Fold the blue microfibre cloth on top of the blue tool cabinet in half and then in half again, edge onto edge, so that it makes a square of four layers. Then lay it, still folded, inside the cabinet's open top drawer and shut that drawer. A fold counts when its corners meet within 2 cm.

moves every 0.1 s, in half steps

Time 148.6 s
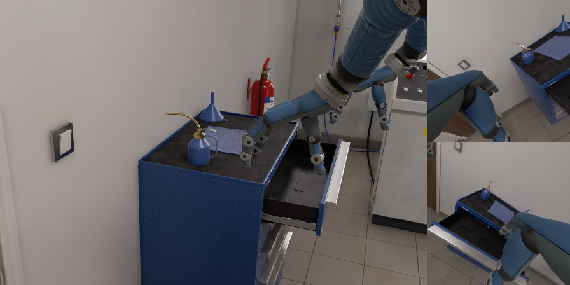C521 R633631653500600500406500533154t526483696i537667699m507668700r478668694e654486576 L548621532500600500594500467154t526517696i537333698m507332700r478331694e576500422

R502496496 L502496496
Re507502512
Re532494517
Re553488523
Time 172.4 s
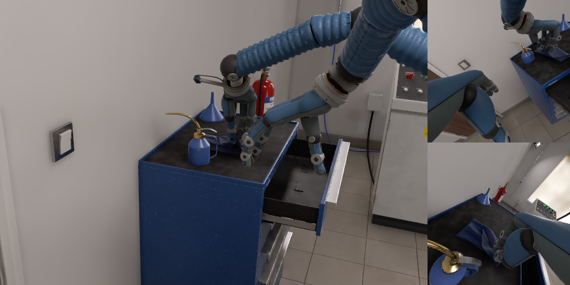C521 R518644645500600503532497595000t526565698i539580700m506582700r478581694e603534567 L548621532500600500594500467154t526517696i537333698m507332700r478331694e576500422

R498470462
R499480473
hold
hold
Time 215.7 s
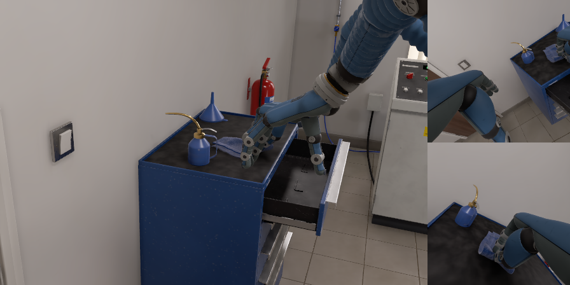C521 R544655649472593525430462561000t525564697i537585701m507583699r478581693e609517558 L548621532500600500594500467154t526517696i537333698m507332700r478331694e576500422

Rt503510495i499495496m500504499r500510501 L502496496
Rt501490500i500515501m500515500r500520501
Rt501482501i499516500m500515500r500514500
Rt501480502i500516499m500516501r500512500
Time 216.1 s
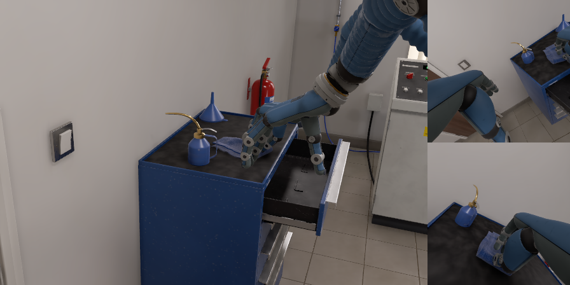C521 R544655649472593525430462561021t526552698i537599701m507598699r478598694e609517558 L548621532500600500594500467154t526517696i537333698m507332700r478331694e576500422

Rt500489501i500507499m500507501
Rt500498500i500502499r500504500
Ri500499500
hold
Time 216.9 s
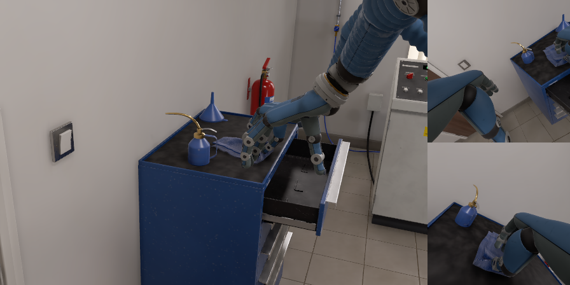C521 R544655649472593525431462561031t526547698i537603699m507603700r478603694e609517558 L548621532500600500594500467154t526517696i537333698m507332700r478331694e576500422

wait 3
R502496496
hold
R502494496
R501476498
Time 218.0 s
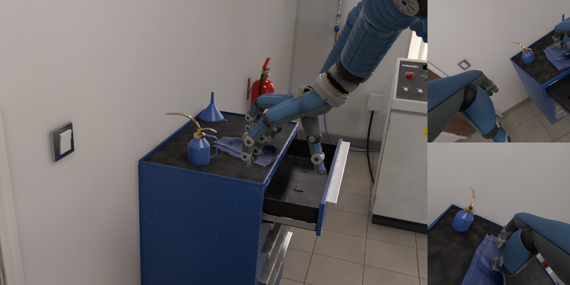C521 R542646651477595521429469563031t526547698i537603699m507603700r478603694e615510559 L548621532500600500594500467154t526517696i537333698m507332700r478331694e576500422

R464450540478500476500
R469464538481500480500
R478472529486498487500
R490480513494498495500
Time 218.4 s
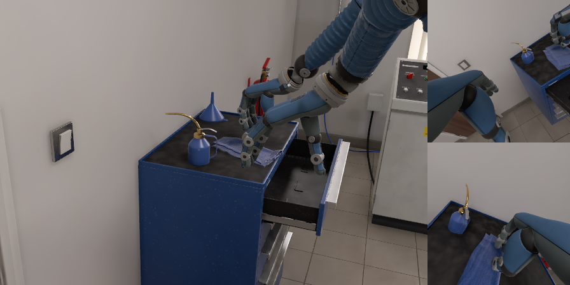C521 R537641658490599509426487566030t526547698i537603699m507603700r478603694e629504577 L548621533500600500594500467154t526517696i537333698m507332700r478331694e576500422

R496486503
hold
hold
hold
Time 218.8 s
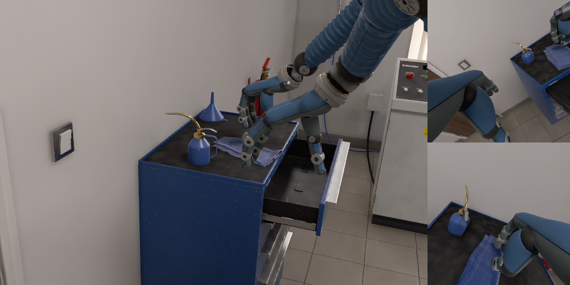C521 R537640658490599509425486565030t526547698i537603699m507603700r478603694e631504579 L548621532500600500594500467154t526517696i537333698m507332700r478331694e576500422

hold
hold
hold
R502496496
R502496496
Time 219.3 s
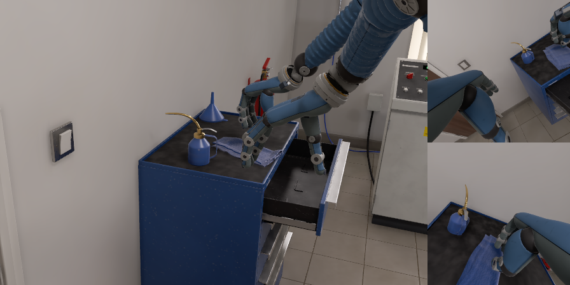C521 R537641658489599509425486565030t526547698i537603699m507603700r478603694e631504579 L548621532500600500594500467154t526517696i537333698m507332700r478331694e576500422

hold
hold
hold
R508508484498502499500t500505500i500496500m500495500r500495500
R513520468497504496500
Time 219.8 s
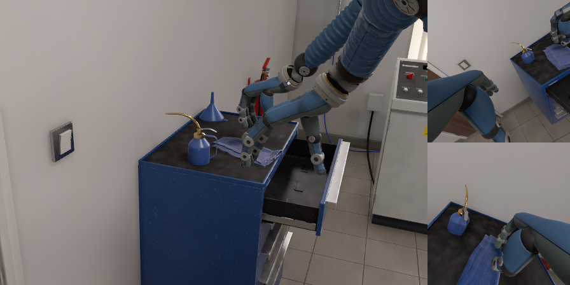C521 R537641658489599509426486565028t526548698i537602700m507602700r478602694e631504579 L548621532500600500594500467154t526517696i537333698m507332700r478331694e576500422

R519534449496508494500i500496500m500495500r500495500
R522540439494508493500t500503499m500499499
R524546434493510492500t501512497i500494498m500497498
R523548436493508490500t500502500i500499500m500499500
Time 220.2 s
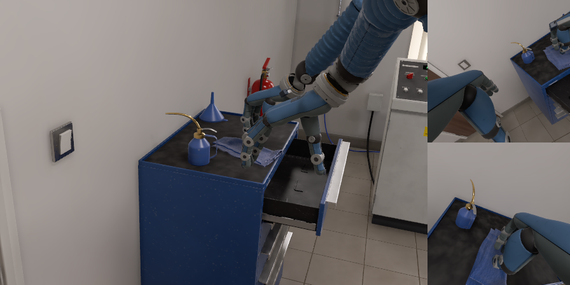C521 R541648648493600506429491569016t527555697i537597699m507597699r478598694e625505571 L548621532500600500594500467154t526517696i537333698m507332700r478331694e576500422

R520546448495508491500t501508498i500495499m500497500
R513542462496504494500t501513496i500492498m500495499
R511538476t499495502i500501501m500501501
R506534487t499490503m500503501
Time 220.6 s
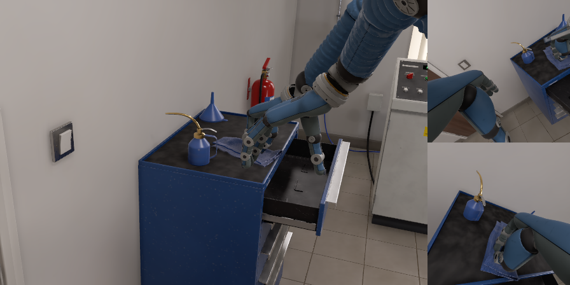C521 R543657641497600504431495572002t528565695i537591698m507594698r478597694e619508565 L548621532500600500594500467154t526517696i537333698m507332700r478331694e576500422

R503532493498500499500i500506502
R503528495
R502518496
hold
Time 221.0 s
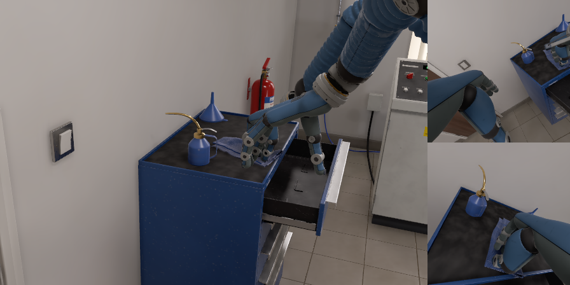C521 R544663640497600503431496572017t527554698i537596700m507597700r478597694e616511566 L548621532500600500594500467154t526517696i537333698m507332700r478331694e576500422

R502498496t500499500
hold
hold
hold
R502498496501500498500
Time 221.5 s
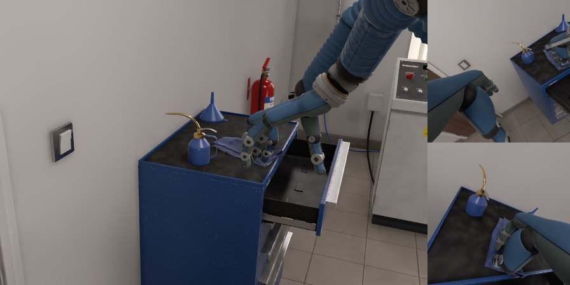C521 R544663640497600503431496572018t526553698i537596700m507597699r478597694e616511566 L548621532500600500594500467154t526517696i537333698m507332700r478331694e576500422

Rt500499501i500501500
hold
Rt500498501
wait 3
Rt500498500
hold
R502500496
Rt500498500
hold
hold
Rt500498501
hold
hold
Rt500504500i500495500m500495500r500495500
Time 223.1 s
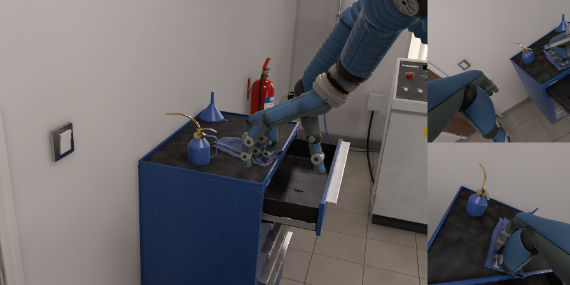C521 R543663640498600503431496572018t526553698i537597700m507597699r478597694e616512566 L548621532500600500594500467154t526517696i537333698m507332700r478331694e576500422

Rt500505500
Rt500505500i500495500m500495500r500494500
Rt500505500i500495500m500495500r500494500
R504500497t500505500i500495500m500495500r500494500
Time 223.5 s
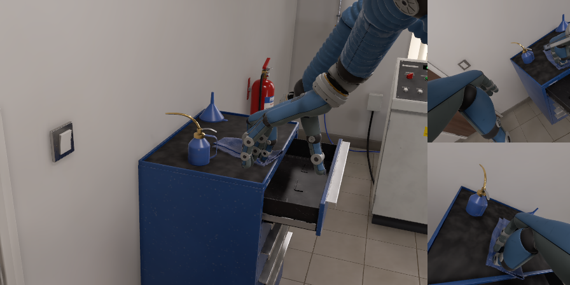C521 R543663640498600503431496572006t526559698i537590700m507590700r478589694e616512566 L548621532500600500594500467154t526517696i537333698m507332700r478331694e576500422

Rt500505500i500494500m500495500r500494500
Rt500506500i500494500m500495500r500494500
Rt500506500i500493500m500494500r500494500
Rt500507499i500493499m500494499
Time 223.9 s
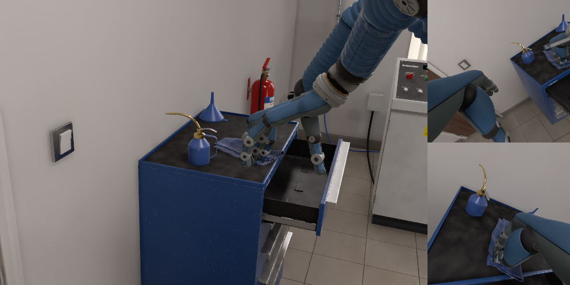C521 R543663640498600503431496572000t526562699i537585701m507585700r478582694e616512566 L548621532500600500594500467154t526517696i537333698m507332700r478331694e576500422

R504500497t501506498i500495498m500498499
Rt501513496i500491497m500496498
Rt502518494i499488496m501495498
Rt502520494i499487496
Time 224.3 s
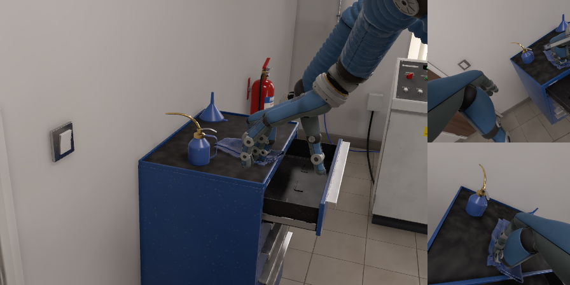C521 R543663640498600503431496572000t526564699i537584701m507583700r478581694e616512566 L548621532500600500594500467154t526517696i537333698m507332700r478331694e576500422

hold
Rm500495498
hold
hold
R502482496
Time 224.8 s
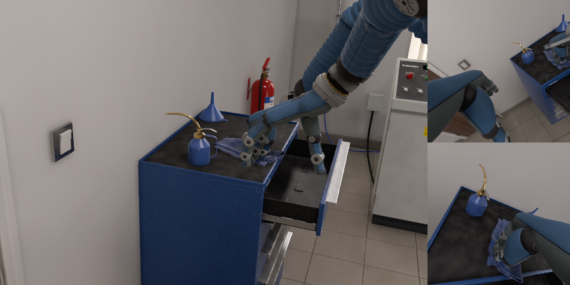C521 R543663640498600503431496572000t525567698i537582701m507582700r478581694e616512566 L548621532500600500594500467154t526517696i537333698m507332700r478331694e576500422

R504470497
R504458497
R504460495t503515495i499488496
R502470496
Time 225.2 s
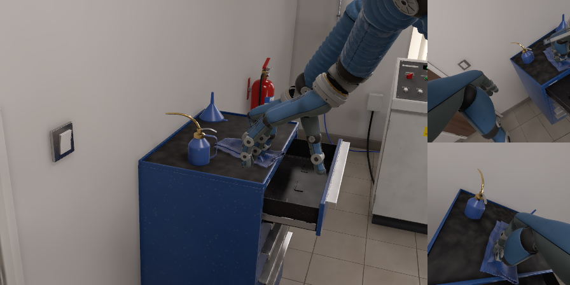C521 R544657640498600503431496572000t525568698i538583701m507580699r478581694e619508565 L548621532500600500594500467154t526517696i537333698m507332700r478331694e576500422

hold
hold
R499496497
hold
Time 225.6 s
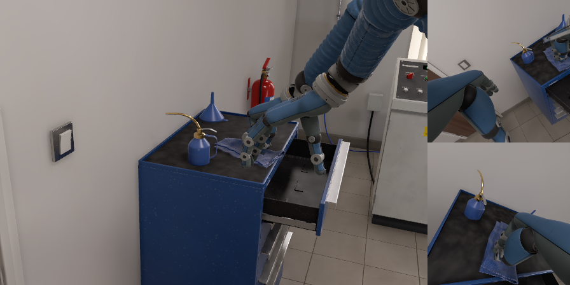C521 R544656640498600503431497572000t525568698i538583701m507580699r478581694e620507565 L548621532500600500594500467154t526517696i537333698m507332700r478331694e576500422

Rt502498500i499500499m500504500r500504500
Ri499501499
R503494495i499501499m500503501
R503492495t503504499i500502499
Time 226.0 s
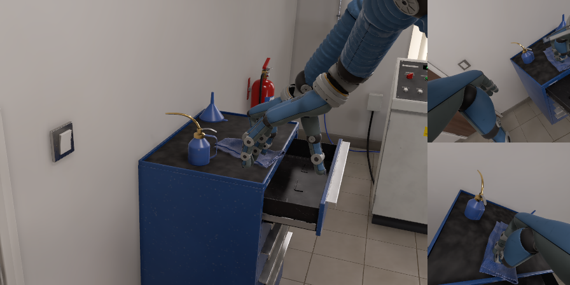C521 R544656640498600503431496572000t524563698i537581700m507584700r478584694e620507565 L548621532500600500594500467154t526517696i537333698m507332700r478331694e576500422

Rt503505499
Rt502502499i501502499
Rt502502499i500499499m500499499
hold
Rt502503499
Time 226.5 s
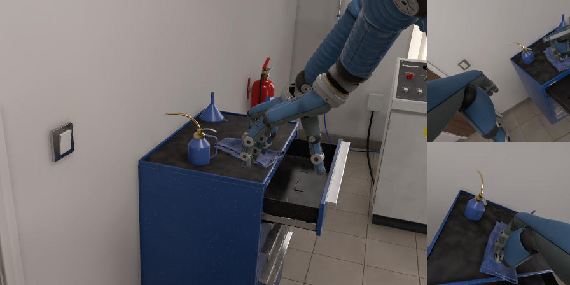C521 R544656640498600503431496572000t525566697i537585700m507584699r478584694e620506565 L548621532500600500594500467154t526517696i537333698m507332700r478331694e576500422

R493496506t502501500i500499500m500501500r500502500
R477492520t501494500i500505500m500506500r500507500
R456490541t501487501i500513502m500512501r500511500
R442488559t501486500i500509499m500513500r500512500
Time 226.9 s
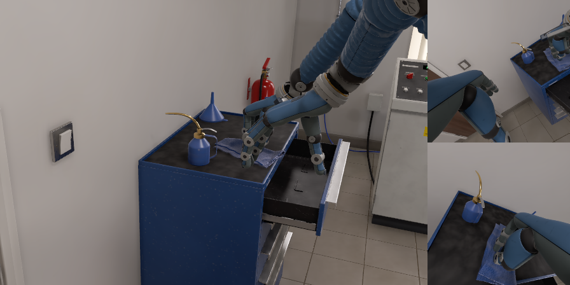C521 R539655645498600503431497572010t526558698i537594701m507592700r478593694e620508568 L548621532500600500594500467154t526517696i537333698m507332700r478331694e576500422

R429486571499500502500t501491500i500507499m500508500
R426484574t501497500
R429484571
R438492562
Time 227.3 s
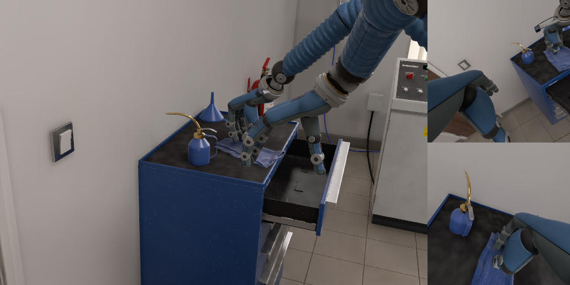C521 R526654658500600501431499572020t527552698i537597699m507598699r478599694e621517582 L548621532500600500594500467154t526517696i537333698m507332700r478331694e576500422

R450502550
R463514536
R474522523
R482528516
